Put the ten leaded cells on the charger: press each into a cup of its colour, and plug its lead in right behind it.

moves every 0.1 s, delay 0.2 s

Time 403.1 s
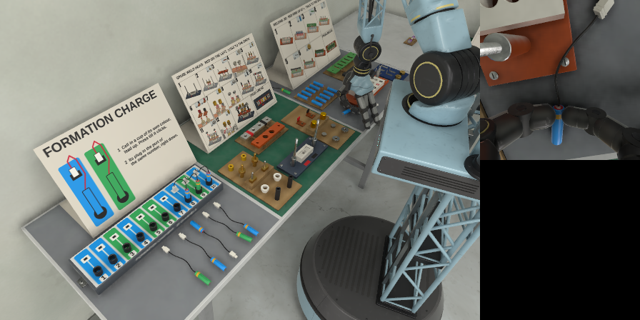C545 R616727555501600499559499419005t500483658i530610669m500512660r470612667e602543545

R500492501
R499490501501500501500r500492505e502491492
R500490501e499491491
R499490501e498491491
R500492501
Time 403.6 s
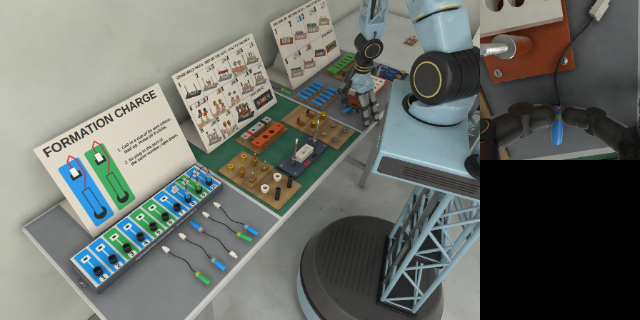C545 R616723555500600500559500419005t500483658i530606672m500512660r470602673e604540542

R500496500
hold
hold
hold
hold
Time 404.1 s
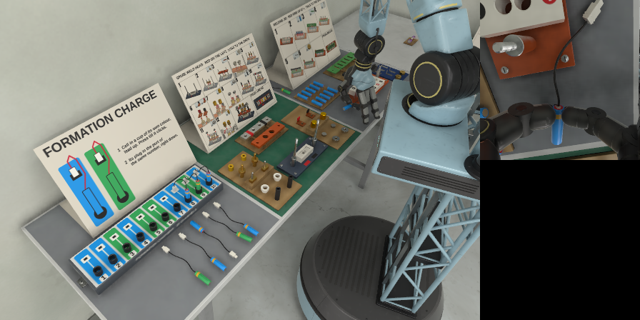C545 R616721555500600500559500419005t500483658i530606672m500512660r470601674e604538540

hold
hold
hold
hold
R501496500502499497500e494497495
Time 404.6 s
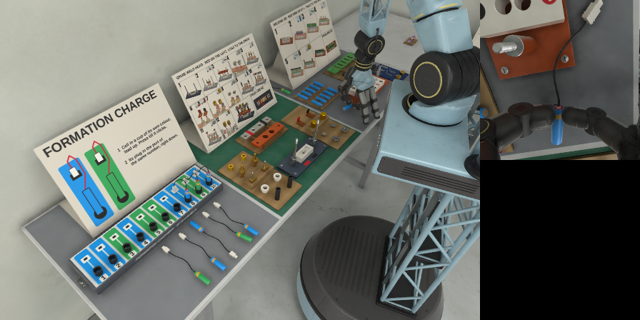C545 R616721555500600500559500419005t500483658i530606672m500512660r470601674e604538540

R502493500503498495500e487494489
R502490500504497494500e479493484
R502489500504497493500e472494480
R501489499504497492500e465496477
R500489499504497492500e461498475
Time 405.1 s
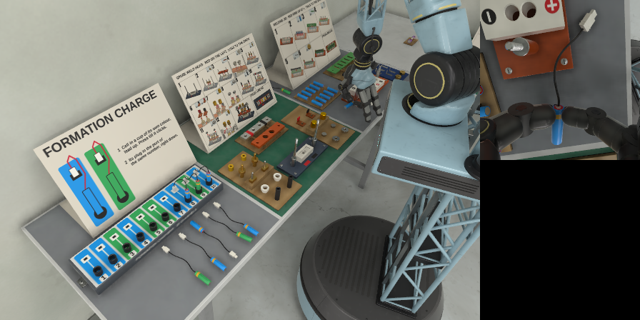C545 R618717555508600505562499421005t500483658i530606672m500512660r470601674e596535534

R500487500504497492500e459498472
R500486500505496492500e460499469
R499486499505496492500e462500468
R498484499505496491500e463499465
R496478500505495490500
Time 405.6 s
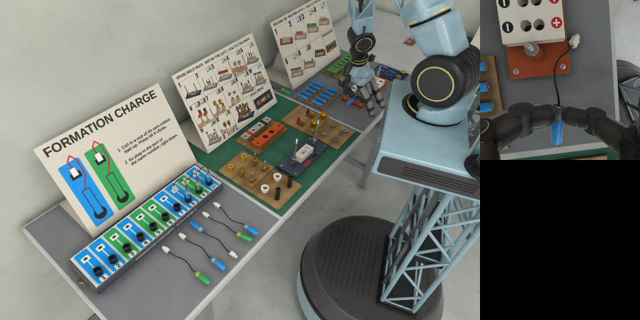C545 R618711555521597514566497425005t500483658i530606672m500512660r470601674e577534520

R494474500506493489500
R491468500506492488500e489483455
R483461499507490486500e508473456
R478456498507489486500e518470458
R475456499507489487500
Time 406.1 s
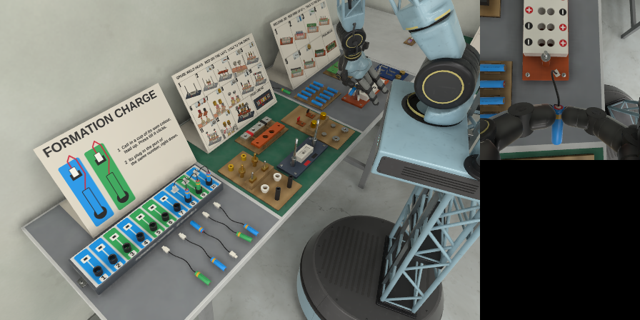C545 R614695555536589527575490434005t500483658i530606672m500512660r470601674e571526499

R471462497508489487500
R470470494508488488500
R466478489509488489500
R461484483509488490500
R458488477509488492500
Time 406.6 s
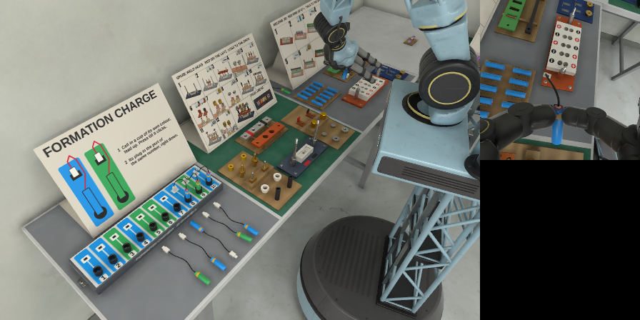C545 R599676553546575547584481449005t500483658i530606672m500512660r470601674e574517478

R457490474509489493500
R459490472508490494500
R458491471507490495500
R459493469506490497500
R458494468506491497500
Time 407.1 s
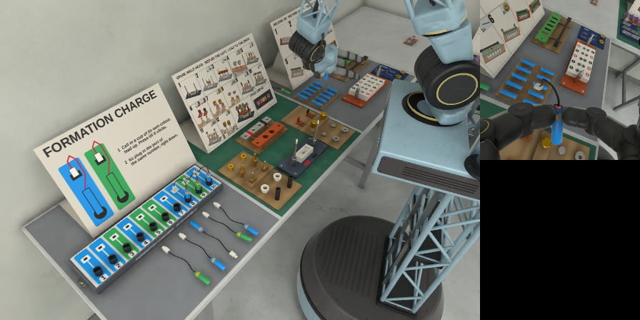C545 R577670540543561566590476463005t500483658i530606672m500512660r470601674e567518461

R459495468506492498500
R461495467506492498500
R461496467505492499500e491508471
R462497467505491499500e491509471
R462498467506491499500e491510473
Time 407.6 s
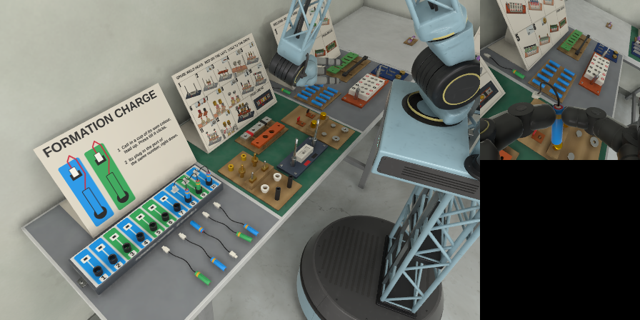C545 R555667523534552578594476475005t500483658i530606672m500512660r470601674e563521447

R464498467506491500500e492510475
R465498466506491501500e493510474
R465498464506490501500e494510473
R466500463506490501500e494512472
R466501463506490502500e493513471
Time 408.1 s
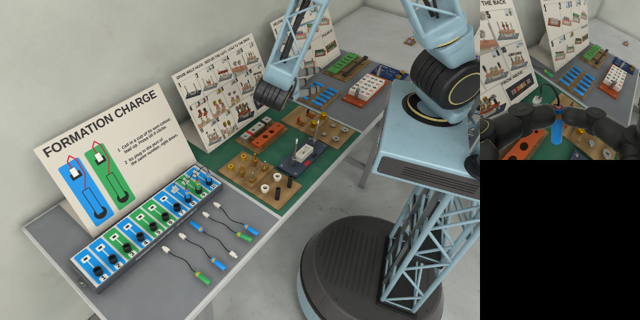C545 R535665505520543588597478489005t500483658i530606672m500512660r470601674e559526433

R467502463506489503500
R467503463506489503500
R467504463505490503500
R467503462505490503500
R468502463505490503500
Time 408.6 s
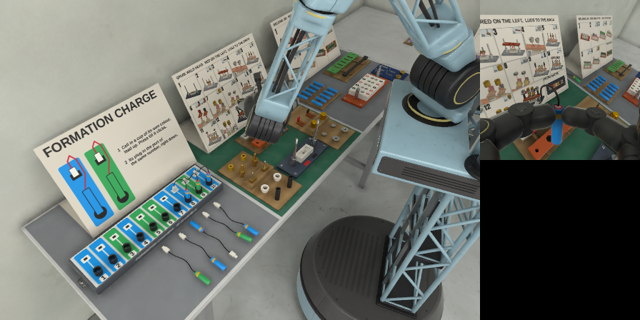C545 R516666485501534594598482505005t500483658i530606672m500512660r470601674e555534418

R467503462505490503500
R468505462504490503500
R468505463504490504500
R469506464504490504500e497520473
R469507464504491504500
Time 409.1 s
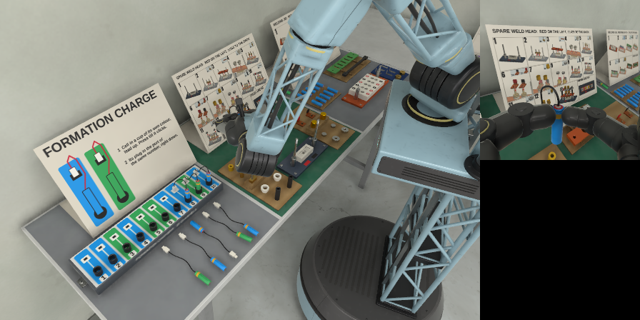C545 R498668464483526595597487521005t500483658i530606672m500512660r470601674e553542406

R468507463504491504500
R467506464504490504500
R468507464504490504500
R469508464504491505500
R469510464504491505500
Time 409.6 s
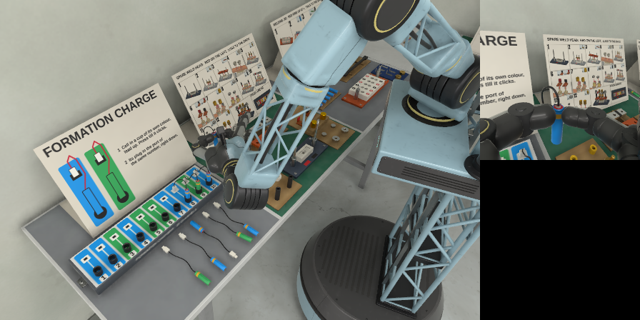C545 R480671445466518593593491535005t500483658i530606672m500512660r470601674e550554393

R468512464504491505500
R468515465504491506500e496535475
R468519467505491506500
R474528474504492506500
R481539483503494505500
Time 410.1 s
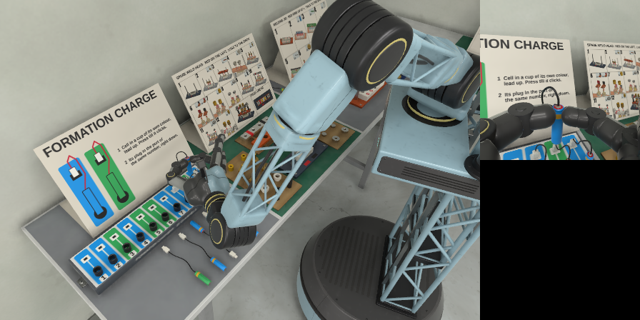C545 R463678425452506588588497548005t500483658i530606672m500512660r470601674e547572381

R488540491502496504500
R493531495502497503500
R497517499
hold
hold
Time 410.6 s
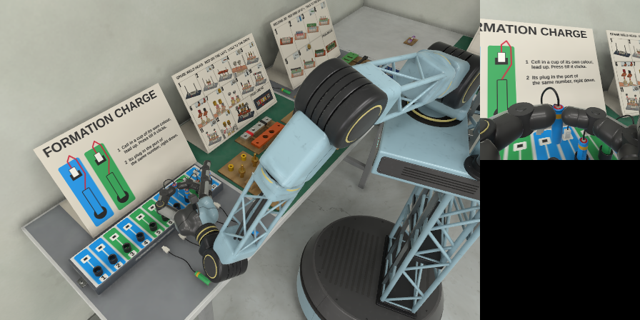C545 R456695420447499585585500553005t500483658i530606672m500512660r470601674e543592375

R500500500
R500500500
hold
hold
hold
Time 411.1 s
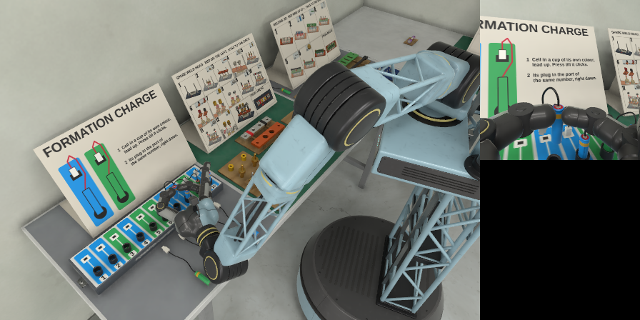C545 R456695420446500584584500554005t500483658i530606672m500512660r470601674e543592375

hold
hold
hold
R499502500
R499505501
R498509502
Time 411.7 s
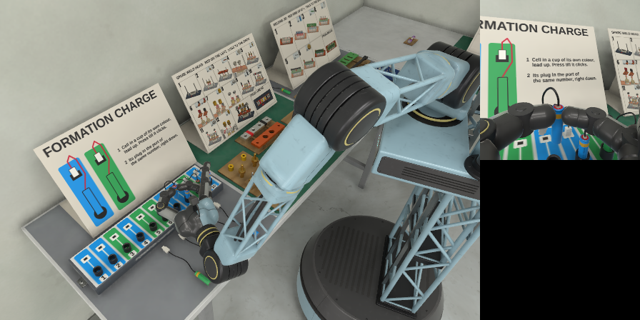C545 R456695420446500584584500554005t500483658i530606672m500512660r470601674e543592375

R498511502
R498512502
R499511501
R499509500
R500509500
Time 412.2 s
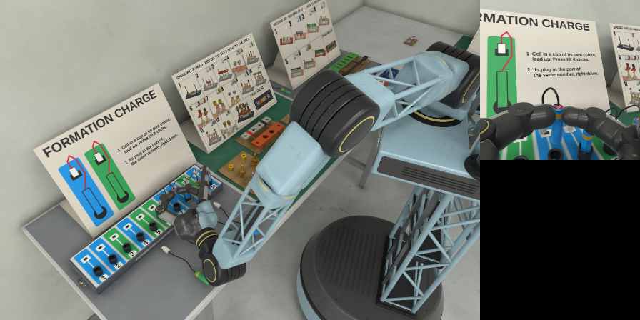C545 R455700420447500585585500553005t500483658i530606672m500512660r470601674e541597376

R500507501
R500504501e502504497
R500502500
hold
hold
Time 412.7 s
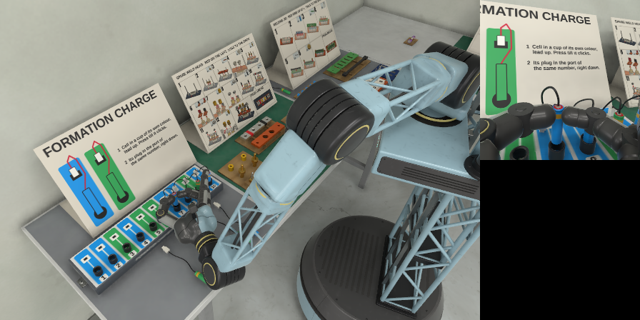C545 R455704421446499584584500554005t500483658i530606672m500512660r470601674e541600375

hold
hold
R501500500
R502501500
hold
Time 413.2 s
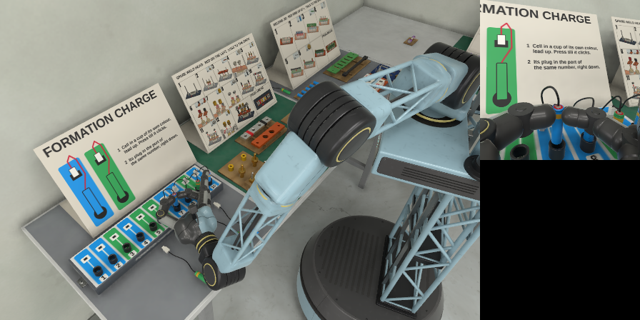C545 R455704420446500584584500554005t500483658i530606672m500512660r470601674e541600375

R501502500
R500504500
R500505500
R500505500500503500500
R500505500500505500500
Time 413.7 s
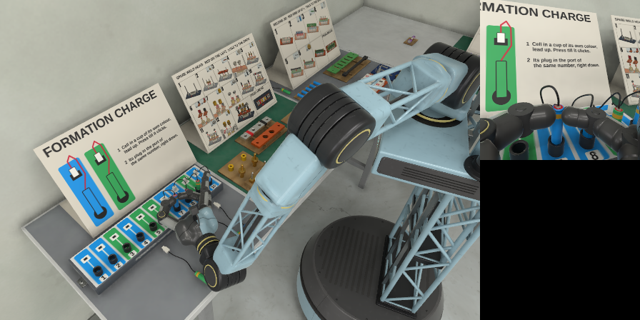C545 R455706420446500584584500554005t500483658i530606672m500512660r470601674e541602374

hold
hold
hold
hold
Rt500504498i500506496m500494497r500501499
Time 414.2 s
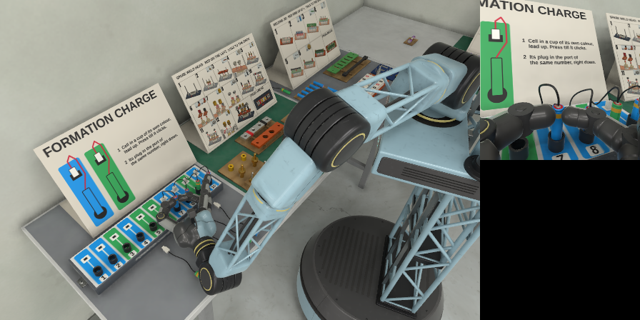C545 R455707420450500587587500550005t500483658i530606672m500512660r470601674e540604375

Rt500508495i500507495m500488493r500502498
Rt500512492i500506496m500481488r500501499
Rt500513492i500503498r500498501
R500502500t500514492i500501499m500480487r500495503
R499503500r500495503
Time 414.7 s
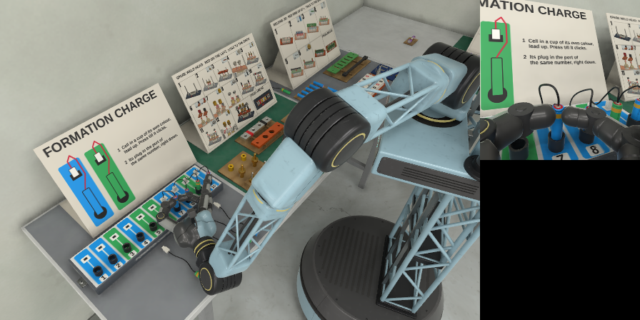C545 R455707420450500587587500550005t500483658i530609670m500512660r470601673e540604375

R499504501r500496502
R499504501i500502499r500497501
R499504500
R500505500
R500506501
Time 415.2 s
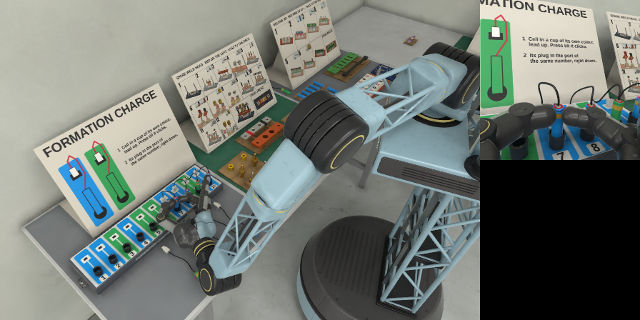C545 R455709420450500587587500550005t500484658i530606672m500512660r470595676e539605375

R500507501
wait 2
R499502500
R499501500
R500499500
hold
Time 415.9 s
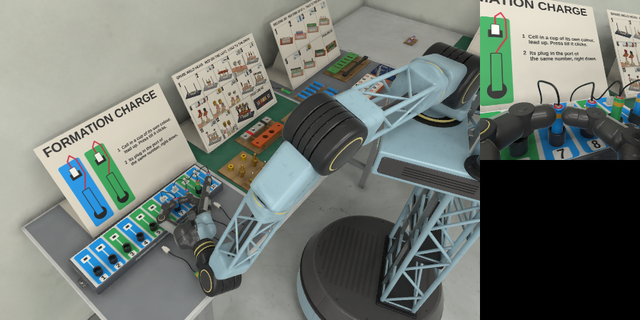C545 R455710420450500587587500550005t500484659i530607671m500512660r470595676e539606375

R500498500500501500500
hold
hold
hold
R500499500t500507496i500501500m500489495
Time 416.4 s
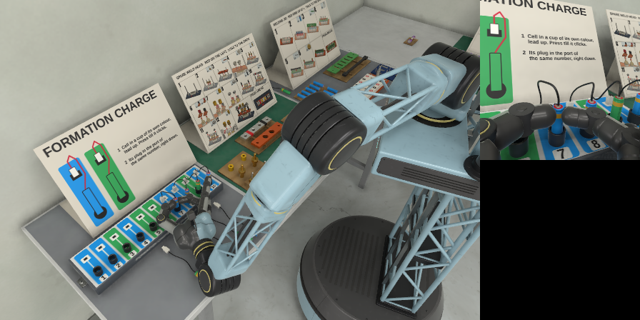C545 R455710420451500587587500549005t500483659i530607671m500512660r470595676e539606375

R500500500t500500499m500499500
Rt500499500m500501500
Rt500499500
Rt500499500i500498501m500502500
Rt500498500m500502500
Rt500495500i500499501m500506500r500502499
Rt500493500i500510494m500508500r500515492
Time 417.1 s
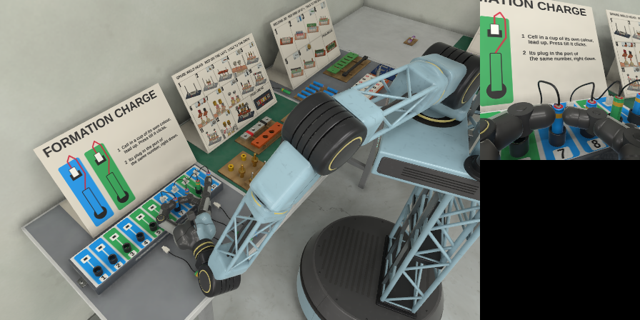C545 R455710420451500587587500549008t500482658i530605671m500513660r470595676e539606375

Ri500514490r500517491
Rt500497499i500510492r500516490
Ri500510492r500515490
Ri500507494r500513490
Ri500506495r500510492
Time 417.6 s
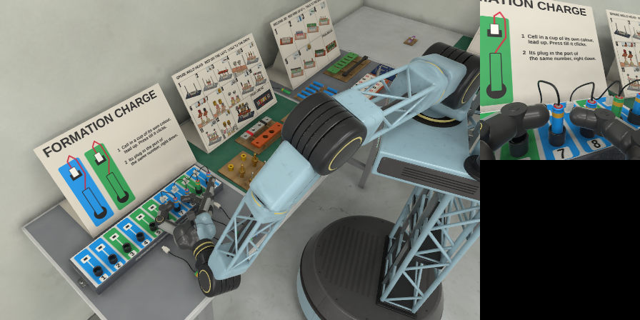C545 R455710420451500587587500549022t500476658i530618663m500521660r470614665e539606375

Ri500503497
R501499499r500505496
R504495495500499500500
R507491490500497499500
R507489489500494494500r500501499
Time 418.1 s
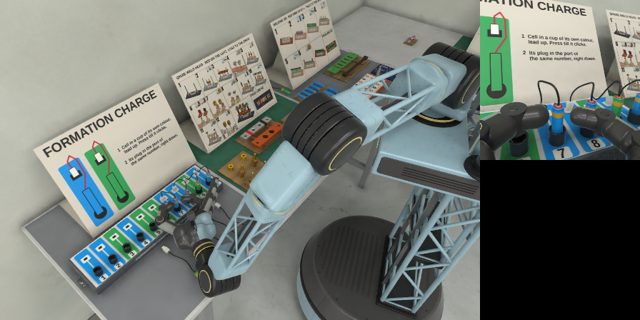C545 R456709419450500587587500550022t500476657i530624657m500521660r470624658e539605375

R506489492500491488500
R505489496500490485500
R504489498500490485500
R502488499500490485500
R501486499499489485500
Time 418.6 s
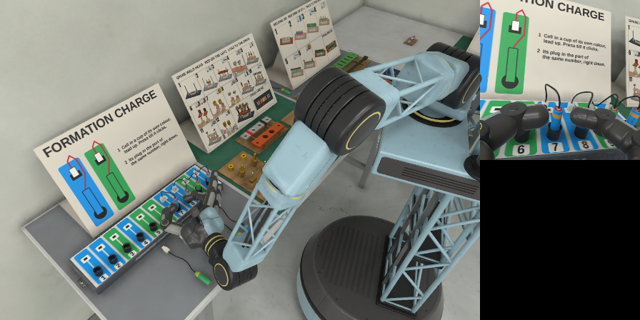C545 R458704415438511578576483562022t500476657i530624657m500521660r470625657e544589375

R501485500499489485500e509457514
R501484501499489485500e509457516
R501484501498488485500e509457520
R501484501498488485500
R501484501498488486500
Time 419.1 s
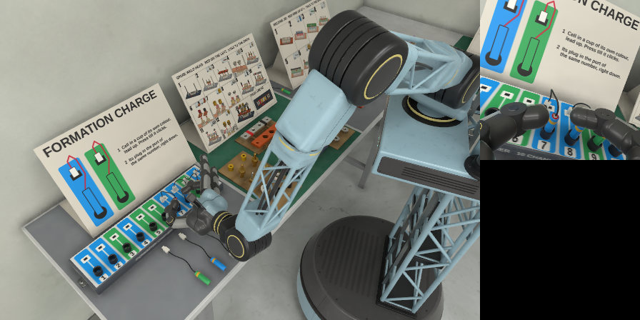C545 R458696414429530564554466577022t500476657i530624657m500521660r470625657e548568383

R500484500498487487500
R500486501499486487500
R501487502499486487500
R500490501499486487500
R499493501500486488500
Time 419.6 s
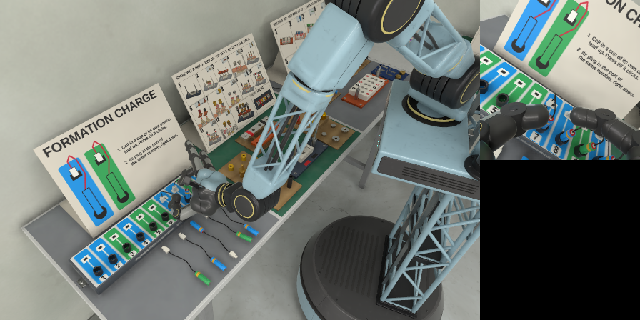C545 R459689414425549545524457587022t500476657i530624657m500521660r470625657e553548397

R499495502500486488500
R499496503500485488500
R498496504501484489500
R497497506501484490500
R495497506501484490500
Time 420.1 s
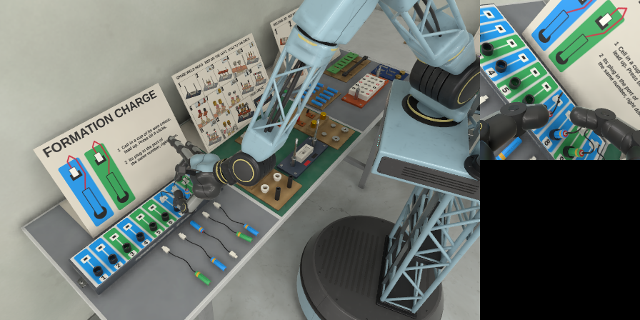C545 R458687415428565526490454588022t500476657i530624657m500521660r470625657e556537409

R494497507501484490500
R494496508502484491500
R493497508502484491500
R493498508502483492500
R493498509503483492500
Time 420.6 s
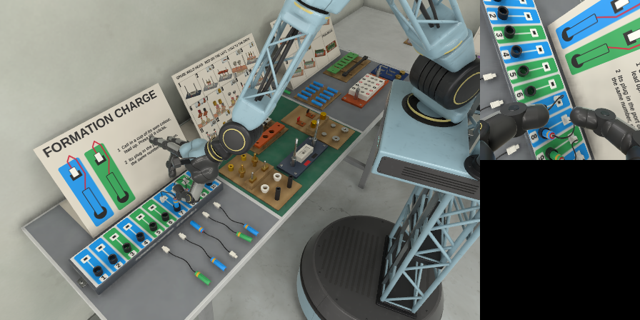C545 R456686418436576508457455579022t500476657i530624657m500521660r470625657e556532422

R493498509503483493500
R492498507503483494500
R492499508503483494500
R492499507504483494500
R494499506504483494500
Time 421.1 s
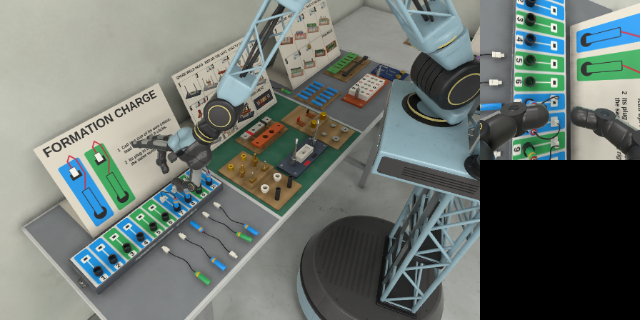C545 R452685422445584495430458557022t500476657i530624657m500521660r470625657e553531437

R494499505504482494500
R494499505504482495500
R495501505504483495500
R495501504504483495500
R495502504505483495500
